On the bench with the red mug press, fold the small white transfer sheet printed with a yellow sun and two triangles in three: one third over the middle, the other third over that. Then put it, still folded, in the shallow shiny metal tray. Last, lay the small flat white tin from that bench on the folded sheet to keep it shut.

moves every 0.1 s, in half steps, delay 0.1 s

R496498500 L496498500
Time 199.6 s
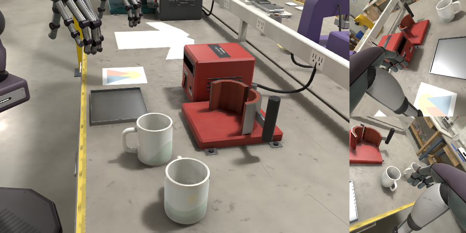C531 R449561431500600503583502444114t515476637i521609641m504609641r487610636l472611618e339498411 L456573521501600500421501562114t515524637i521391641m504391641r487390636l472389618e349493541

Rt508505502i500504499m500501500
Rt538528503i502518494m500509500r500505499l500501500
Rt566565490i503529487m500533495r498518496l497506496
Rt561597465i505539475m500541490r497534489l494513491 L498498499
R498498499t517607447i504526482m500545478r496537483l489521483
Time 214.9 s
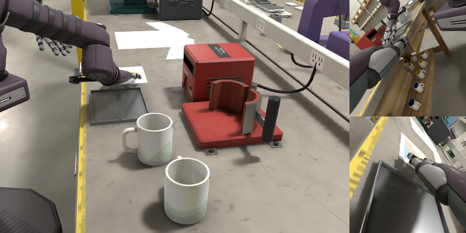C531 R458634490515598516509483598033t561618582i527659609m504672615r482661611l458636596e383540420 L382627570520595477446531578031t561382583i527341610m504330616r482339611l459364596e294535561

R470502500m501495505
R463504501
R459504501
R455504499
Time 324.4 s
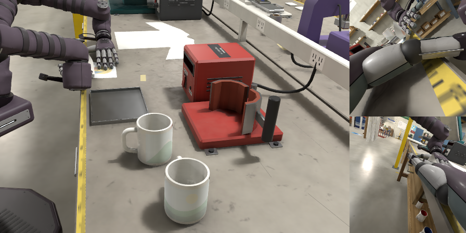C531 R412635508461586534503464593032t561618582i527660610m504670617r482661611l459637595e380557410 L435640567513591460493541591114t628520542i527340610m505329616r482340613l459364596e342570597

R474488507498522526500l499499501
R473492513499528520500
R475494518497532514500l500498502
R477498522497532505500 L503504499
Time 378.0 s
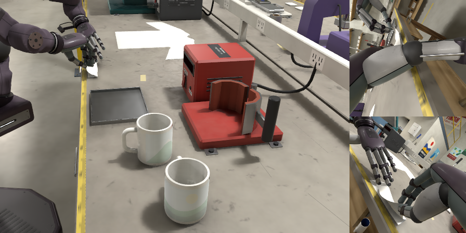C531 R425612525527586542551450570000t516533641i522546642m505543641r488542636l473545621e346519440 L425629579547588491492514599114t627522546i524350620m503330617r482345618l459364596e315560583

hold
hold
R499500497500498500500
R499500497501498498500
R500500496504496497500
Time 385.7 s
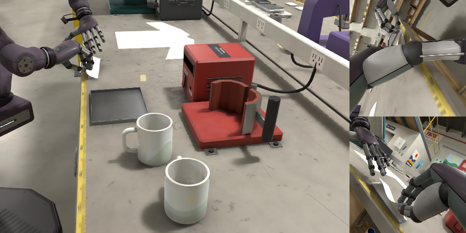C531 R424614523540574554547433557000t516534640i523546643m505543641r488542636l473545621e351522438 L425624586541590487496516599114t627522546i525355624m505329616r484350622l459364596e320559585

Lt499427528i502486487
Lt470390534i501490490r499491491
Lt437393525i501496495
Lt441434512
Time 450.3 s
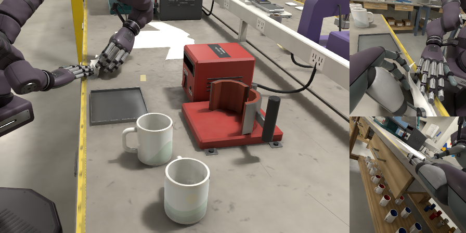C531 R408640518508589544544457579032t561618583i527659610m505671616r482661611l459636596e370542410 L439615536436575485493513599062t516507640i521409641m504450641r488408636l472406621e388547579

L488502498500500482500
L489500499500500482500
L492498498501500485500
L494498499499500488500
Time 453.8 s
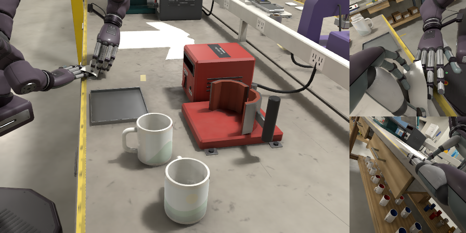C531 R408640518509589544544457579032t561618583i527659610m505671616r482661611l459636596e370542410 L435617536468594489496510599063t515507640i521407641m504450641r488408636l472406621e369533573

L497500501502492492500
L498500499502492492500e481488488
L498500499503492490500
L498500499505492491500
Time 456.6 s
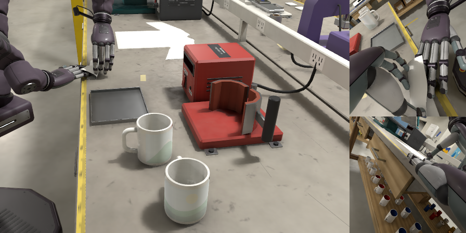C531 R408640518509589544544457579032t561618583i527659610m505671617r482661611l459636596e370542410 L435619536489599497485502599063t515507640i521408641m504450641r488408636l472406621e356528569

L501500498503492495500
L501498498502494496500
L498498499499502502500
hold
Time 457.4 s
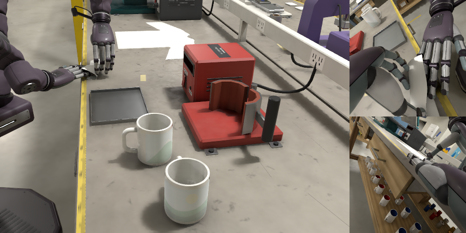C531 R408640518509589544544457579032t561618583i527659610m505671617r482661611l459636596e370542410 L436619536491600497482501598063t515507640i521408641m504450641r488408636l472406621e354528569

L498498499496498498500
L497498501493496496500
L496498503492496494500
L498498504488494493500
L497496505486494493500
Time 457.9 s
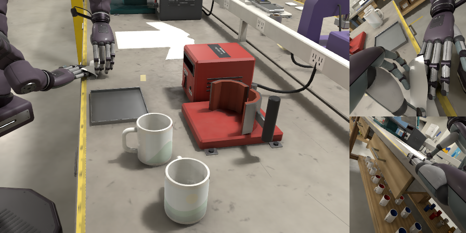C531 R408640518509589544544457579032t561618583i527659610m505671617r482661611l458636596e370542410 L436619536492600495481504598063t515507640i521408641m504450641r488408636l472406621e353529570

L497496505484496492500
Rl501498503 L497496505482498491500
L498498504481500490500
L498498504481502490500
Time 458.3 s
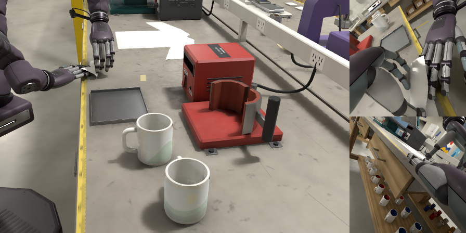C531 R408640518509589544544457579032t561618583i527659610m505671617r482661611l458636596e370542410 L436618536497599487479512597063t515507640i521408641m504450641r488408636l472406621e350533574

L496498503481504492500
Rr498488512 L494498503481506492500
L492500503483510493500
Rl501497503 L492500503485512494500
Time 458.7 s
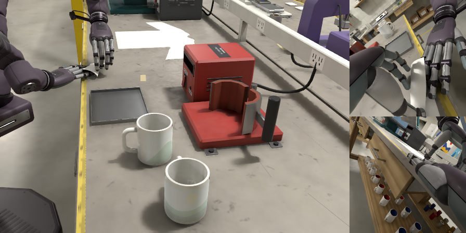C531 R408640518509589544544457579032t561618583i527659610m505671617r482661611l459636596e370542410 L435618537501597476482524595063t515508640i521408641m504450641r488408636l472406621e347540580

L493500501488512496500
L493502501492512498500
L494502499494512499500
L494504499496510500500
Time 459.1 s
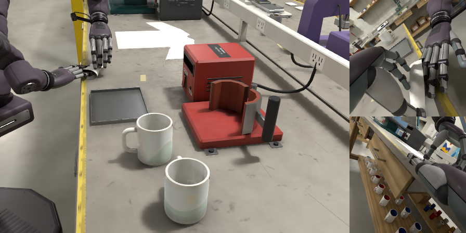C531 R408640518509589544544457579032t561618583i527659610m505671617r482661611l459636596e370542410 L435617537502596471488529595063t515507640i521408641m504450641r488408636l472406621e347543583

hold
Rl500497503
Rr499489512
hold
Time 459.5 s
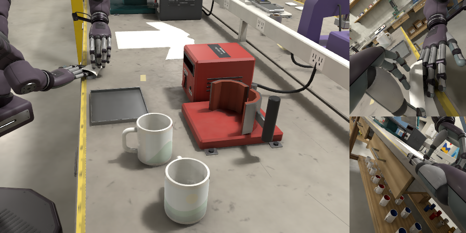C531 R408640518509589544544457579032t561618583i527659610m505671617r482661611l459636596e370542410 L434617537501595470492530595063t515507640i521408641m504450641r488408636l472406621e348544583

hold
L496502498500502500500
L496500498504502502500
Rr499489511 L496496498508502502500
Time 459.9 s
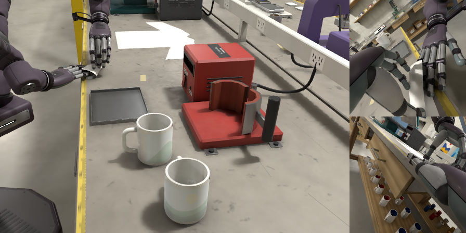C531 R408640518509589544544457578032t561618583i527659610m505671617r482661612l459636596e370543410 L434617537501596471492529595063t515507640i521408641m504450641r488408636l472406621e348543583

L498494499512502504500
L500490500515504506500
Rr499489510 L503490499518504505500
L503488499516504504500
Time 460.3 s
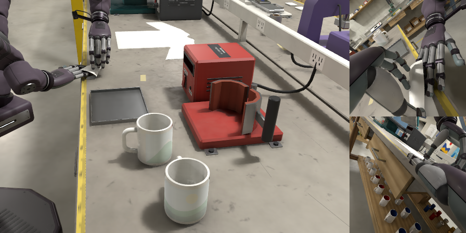C531 R408640518509589544544457578032t561618583i527659610m505671617r482661611l459636596e370543410 L434617537498597476493523597063t515507640i521408641m504450641r488408636l472406621e349540580

L498498499500500500500
hold
hold
Rl499498502
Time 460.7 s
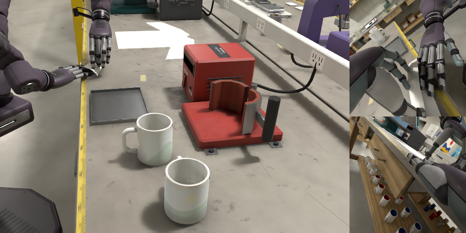C531 R408640518509589544544457579032t561618583i527659610m505671617r482661611l459636596e370542410 L434616538497598479494521598063t515507640i521408641m504450641r488408636l472406621e350539580

hold
hold
Rl500498503 L500500500
L503500499499502502500
L506498501497506505500
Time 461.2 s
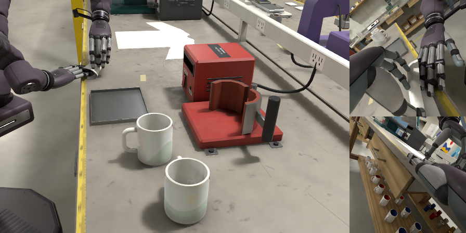C531 R408640518509589544544457579032t561618583i527659610m505671617r482661611l458636596e370542410 L434617538497597477493522597063t515507640i521408641m504450641r488408636l472406621e350540581

L507498504495508509500
L511498508492512511500
Rl500497503 L515498510493514514500
L517498511492516516500
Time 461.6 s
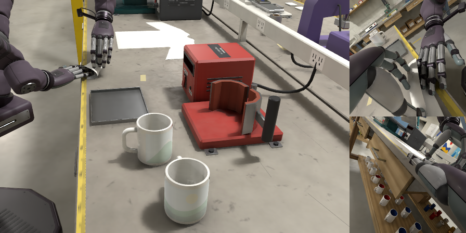C531 R408640518509589544544457579032t561618583i527659610m505671617r482661611l458636596e370542410 L436616538491596474497525597063t515507640i521408641m504450641r488408636l472406621e355542582

L519498510493516517500
L519498510492516519500
L519498510492516519500
L519498510492516519500
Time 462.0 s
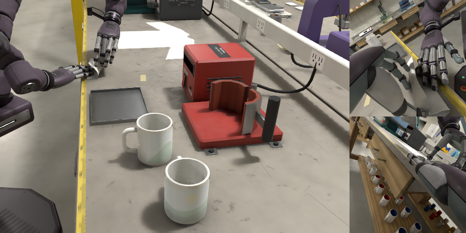C531 R408640518509589544544457579032t561618583i527659610m505671617r482661611l458636596e370542410 L438616540480594472503530596063t515507640i521408641m504450641r488408636l472406621e365545585

Rr499489511 L520498508494516520500
L519500508494516520500
L496498498501500498500
L490498497502494492500
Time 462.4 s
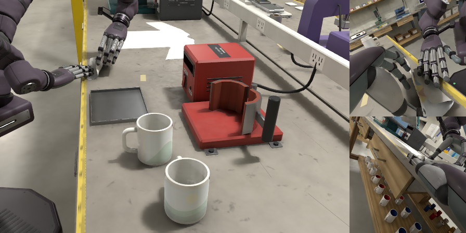C531 R408640518509589544544457579032t561618583i527659610m505671617r482661611l458636596e370542410 L441616541470591471507533594063t515507640i521408641m504450641r488408636l472406621e372549586

Rl500497503
hold
hold
L501500498499502502500
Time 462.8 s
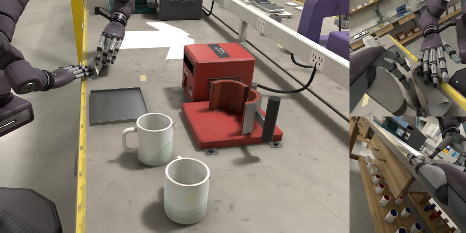C531 R408640518508589544544457579032t561618583i527659610m505671617r482661611l459636596e370542410 L440616541475592471505531595063t515507640i521408641m504450641r488408636l472406621e369547585

Rr500489512 L504500497499506506500
L509500500499510511500
L512498502499514515500
Rl500497503 L516498504497516519500
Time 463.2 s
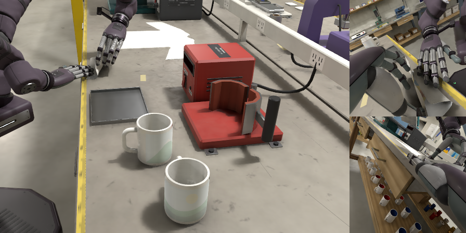C531 R408640518509589544544457579032t561618583i527659610m505671617r482661611l459636596e370542410 L441616541469591471508532594063t515507640i521408641m504450641r488408636l472406621e374549586

L516498504497516519500
Rr500488511 L514500503498514517500
L512500504498512512500
hold
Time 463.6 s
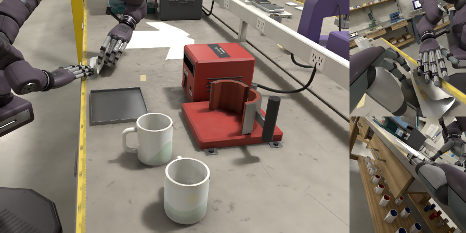C531 R408640518509589544544457579032t561618583i527659610m505671617r482661611l459636596e370542410 L443616542459587473512535593063t515507640i521408641m504450641r488408636l472406621e382554586

L502498501500504504500
Rr499489511
L498498499500500500500
Rl500498503
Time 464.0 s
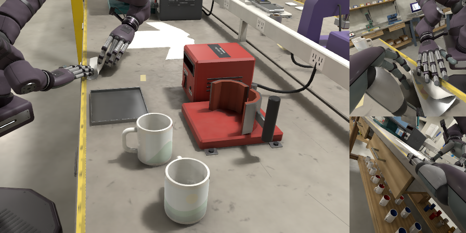C531 R408640518509589544544457579032t561618583i527659610m505671617r482661611l459636596e370542410 L443616542457586473513535593063t515507640i521408641m504450641r488408636l472406621e383555586

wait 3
Rl499497503
L498500499
hold
hold
L497500501500498500500
Rl500497503 L496498500501496498500
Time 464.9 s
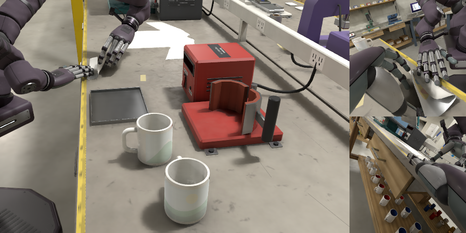C531 R408640518509589544544457579032t561618583i527659610m505671617r482661611l458636596e370542410 L443616542457586473513535593063t515507640i521408641m504450641r488408636l472406621e383555586

L493498501500494496500
L491496500502492492500
Rr499488512 L488496498501490489500
L485494499503488486500
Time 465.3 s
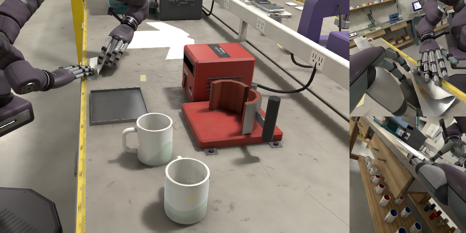C531 R408640518508589544544457579032t561618583i527659610m505671617r482661611l459636596e370542410 L443616542459587472511535593063t515507640i521408641m504450641r488408636l472406621e381554587

L483494498504488484500
L482494500503488481500
L480496499503490481500
L479496498505492482500
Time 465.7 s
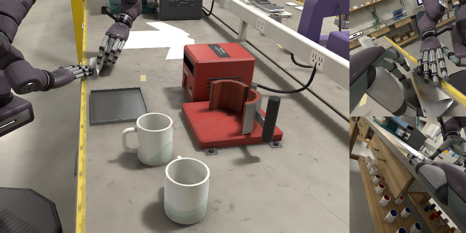C531 R408640518508589544544457579032t561618583i527659610m505671617r482661611l459636596e370542410 L441616542469591471508532594063t515507640i521408641m504450641r488408636l472406621e372549586

L477496497506494480500
L478498495506494480500
L479500498506494480500
L480500499508494481500
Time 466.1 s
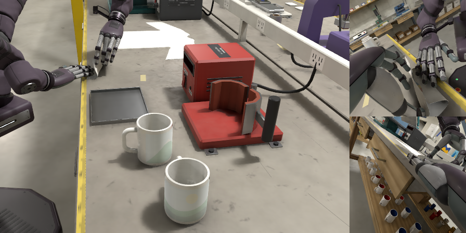C531 R408640518508589544544457579032t561618583i527659610m505671617r482661611l459636596e370542410 L438616542478594473507529595063t515507640i521408641m504450641r488408636l472406621e366546585

L480502499508492481500
L480502499508492481500e448478486
L483504498505492482500
L488504498504494484500
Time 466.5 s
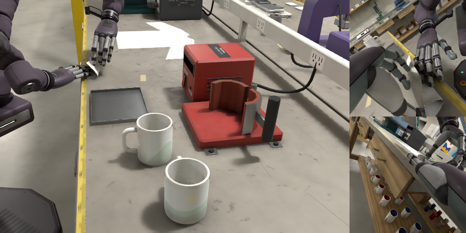C531 R408640518508589544544457579032t561618583i527659610m505671617r482661611l458636596e370542410 L436616542490597476506525597063t514507640i521408641m504450641r488408636l472406621e357542583

L490506497502494488500
L494504499503496490500
hold
L496502500
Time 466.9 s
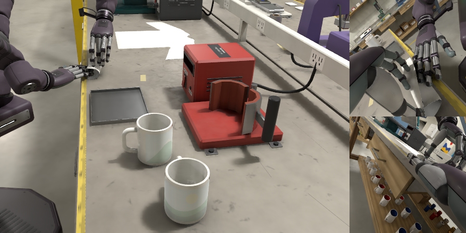C531 R408640518508589544544457579032t561618583i527659610m505671617r482661611l458636596e370542410 L435617542497597478505523597063t513507640i521408641m504450641r488408636l472406621e353541582

hold
Rl501498503
L498500499
Rr498489511
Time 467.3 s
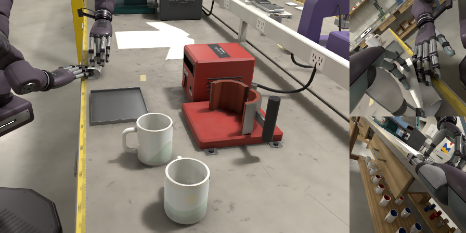C531 R408640518508589544544457579032t561618583i527659610m505671617r483661611l458636596e370542410 L435617542498598478505522597063t513507640i521408641m504450641r488408636l472406621e352541582

Rr497488511
L498498499500498500500
L499498497
L499498497504498500500
L499496497507500499500
Rr496489512l502497503 L497494496511498497500
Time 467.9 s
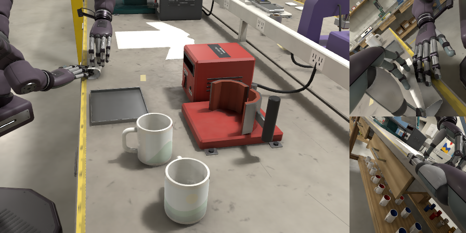C531 R408640518508589544544457579032t561618583i527659610m505671616r483661611l458636596e370542410 L435617542498598478505522597063t514507640i521408641m504450641r488408636l472406621e352541582

L497492496514498496500
L495494497512494495500
L493496496509492496500
Rr496488511 L490498497506488497500
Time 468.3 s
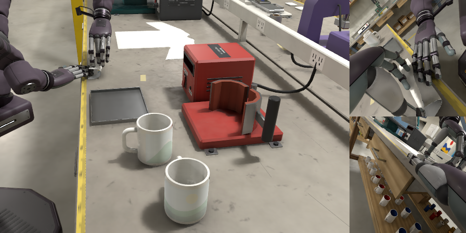C531 R408640518509589544544457579032t561618583i527659610m505671616r482661611l459636596e370542410 L435616542500599484504516599063t514507640i521408641m504450641r488408636l472406621e351538579

L489498499505486496500
L489500499500486496500
L491502500494488495500
L491504500489492494500
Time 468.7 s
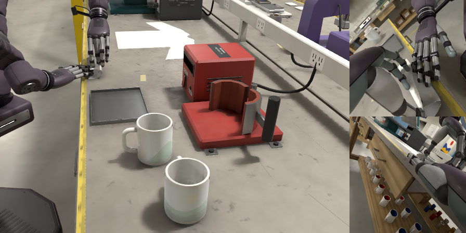C531 R408640518508589544544457579032t561618583i527659610m505671616r482661611l459636596e370542410 L433616542504599487497513599062t513507640i521408641m504450641r488408636l472406621e345537578

L493506501488496496500
Rr496489510l501498503 L494504499490498497500
L496504500492498498500
L497502501494500499500
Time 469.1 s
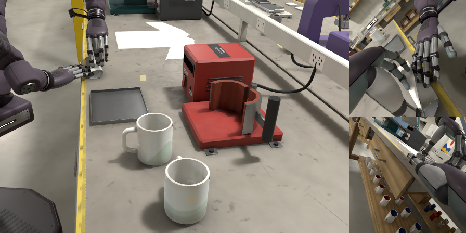C531 R408640518509589544544457579032t561618583i527659610m505671616r482661611l459636596e370542410 L433617542506598482495518598063t513508640i521408641m504450641r488408636l472406621e344539579

hold
Rm499500500r495489511
L498500499
hold
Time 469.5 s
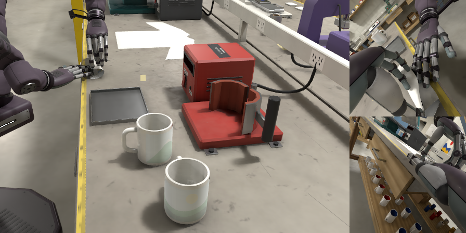C531 R408640518508589544544457579032t561618583i527659610m504671616r482661611l458636596e370542410 L433617542506598480495521598063t513507640i521408641m504450641r488408636l472406621e343541580

Rr495489511
hold
Rl501497502 L501500498
L504500497499502502500
L508500497500506504500
L512500499501510507500
L514500498503512508500
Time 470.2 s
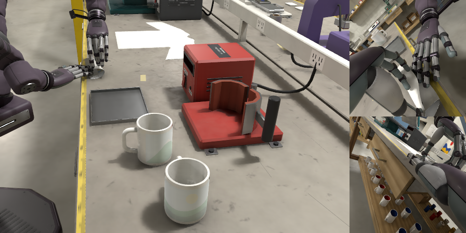C531 R408640518509589544544457579032t561618583i527659610m504671616r481661611l459636596e370543410 L433617542505598479497521598063t514507640i521408641m504450641r488408636l472406621e346541581

L516500499502514510500
L513500500502512510500
Rl500498503 L511500501503512508500
Rr497489511 L507500499502508505500
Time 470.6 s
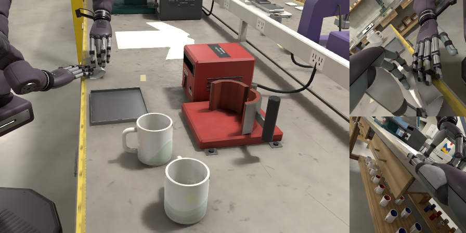C531 R408640518509589544544457579032t561618583i527659610m504671616r481661611l459636596e370542410 L435618542499598480502520598063t515507640i521408641m504450641r488408636l472406621e353540581

L503498499
L498498499500500500500
hold
hold
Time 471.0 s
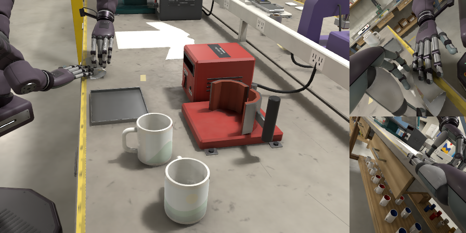C531 R408640518509589544544457579032t561618583i527659610m504671616r481661611l459636596e370542410 L436618542496598481505519598063t515507640i521408641m504450641r488408636l472406621e355540581

hold
Rr498489511
Rl500498503
hold
L501498498502502501500
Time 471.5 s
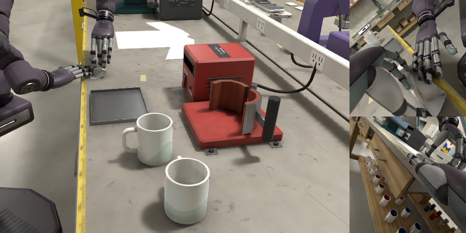C531 R408641518509589544544457579032t561618583i527659610m504671616r481661611l459636596e370542410 L436618542497598481504519598063t515507640i521408641m504450641r488408636l472406621e354540581

hold
Rm501500500
hold
Rr498489511 L498498499
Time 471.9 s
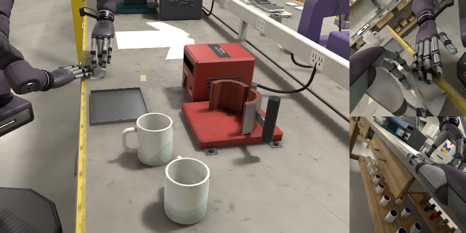C531 R408640518509589544544457579032t561618583i527659610m504671616r481661611l459636596e370542410 L436617542496598481505519598063t515507640i521408641m504450641r488408636l472406621e355540581

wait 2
Rr499488511l500497502 L498498499499500502500
Rm499500500 L500498500498500504500
L501498498499502506500
L501498498500502509500
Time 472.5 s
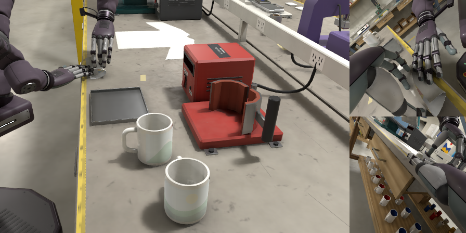C531 R408640518508589544544457579032t561618583i527659610m504671616r481661611l459636596e370542410 L436617542495598481505519598063t515507640i521408641m504450641r488408636l472406621e355540581

Rr499489512 L502498496499504511500
L502498496500506513500
L502500496499506515500
Rl500498503 L502498496501508516500
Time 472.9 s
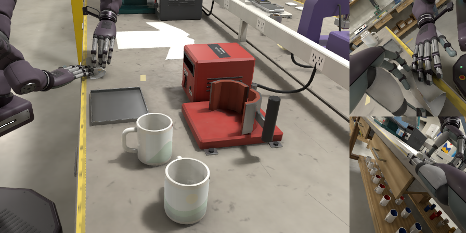C531 R408640518508589544544457579032t561618583i527659610m504671616r481662611l459636596e370542410 L436617542488597481506520598063t515507640i521408641m504450641r488408636l472406621e360540581

L501500498501508516500
L499500497502508514500
L499500497502510514500
Rl499497503 L497500496502510514500
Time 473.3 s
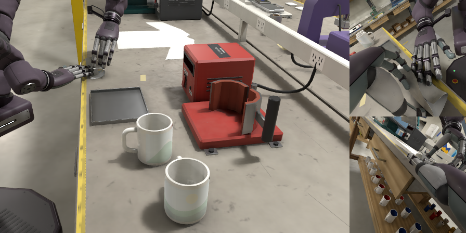C531 R408640518509589544544457579032t561618583i527659610m504671616r482662611l459636596e370542410 L436617541480596481508521598063t515507640i521408641m504450641r488408636l472406621e364540581

L497500496501512512500
Rr499488511 L496500495501512512500
L496500495502512510500
L497500496502510510500
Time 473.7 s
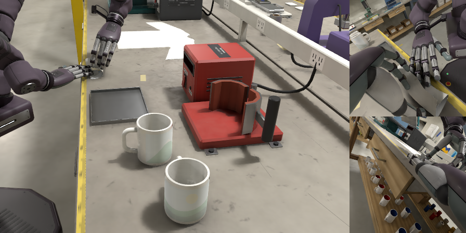C531 R408640518509589544544457579032t561618583i527659610m504671616r482661611l459636596e370542410 L436617541472595483513521597063t515507640i521408641m504450641r488408636l472406621e370542581

L497502496503508508500
Rl499498502 L497502496502508505500
Rm500499500
hold
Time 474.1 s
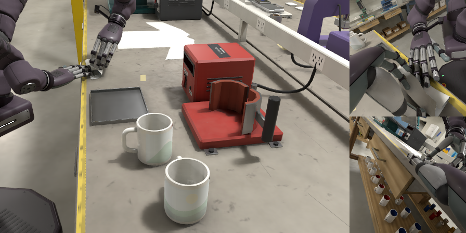C531 R408640518509589544544457579032t561618583i527659610m504671616r482661611l459636596e370542410 L436617541469594485516521596063t515507640i521408641m504450641r488408636l472406621e372543581

hold
Rm501500501 L498500499502500501500
Rm500500501
hold
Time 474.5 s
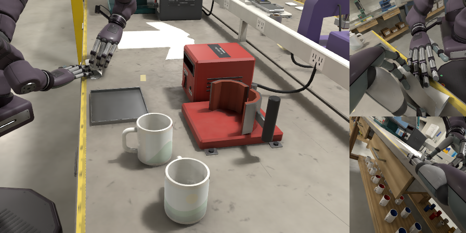C531 R408640518509589544544457579032t561618583i527659610m504671616r482661611l458636596e370542410 L435618541468594485517521596063t515507640i521408641m504450641r488408636l472406621e373543581

Rl500498502
L500498500
L502498501500498500500
L508496502500496500500
Rr499489512l500499503 L512496504498494499500
L515496506
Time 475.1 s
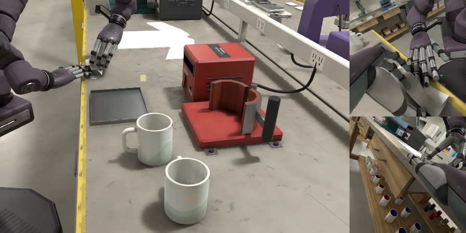C531 R408640518509589544544457579032t561618583i527659610m504671616r482661611l459636596e370542410 L436617541468594485515521597063t515507640i521408641m504450641r488408636l472406621e373543581

L517498507499498502500
L519500508501500507500
Rl500498502 L519500508502502510500
Rr499488511 L513500505502502510500
